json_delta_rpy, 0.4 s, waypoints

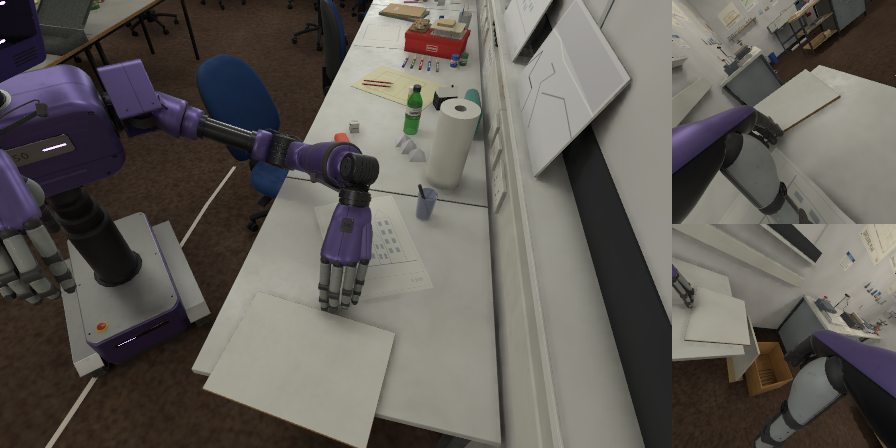R 661 52 320, 0 0 -100, 100 0 0, 168, tips 26 -18 216, 37 182 218, 7 183 219, -22 184 213, -49 181 180. L 864 650 22, 4 -5 -100, -70 71 -6, 168, tips 26 35 209, 37 -183 217, 7 -175 219, -22 -169 214, -47 -165 187. Camera 1433 297 977, -58 36 -73, 53 85 0

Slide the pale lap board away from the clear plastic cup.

{"right": {"position": {"x": -0.1, "y": 0.0, "z": 0.0}}, "left": {"position": {"x": 8.1, "y": -8.9, "z": -2.1}, "rotation": {"roll": -0.6, "pitch": -1.0, "yaw": 0.2}, "thumb": {"thumb_x": 0.8, "thumb_y": -14.9, "thumb_z": 6.5}, "index": {"index_x": 0.1, "index_y": 1.8, "index_z": 1.9}, "middle": {"middle_x": 0.0, "middle_y": -6.0, "middle_z": 0.0}, "ring": {"ring_x": 0.0, "ring_y": -12.0, "ring_z": -1.0}, "little": {"little_x": -2.7, "little_y": -13.6, "little_z": -6.5}}}
